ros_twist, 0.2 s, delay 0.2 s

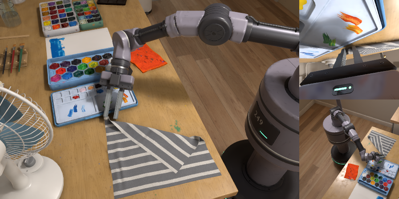R 679 -147 776, 38 69 -62, -90 44 -6, 24. Camera 704 442 1480, -18 -65 -74, -96 27 0

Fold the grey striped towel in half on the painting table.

twist: {linear: {x: -0.041, y: -0.051, z: 0.096}, angular: {x: -0.04, y: 0.03, z: 0.00}}
gripper: {position: 0.024}
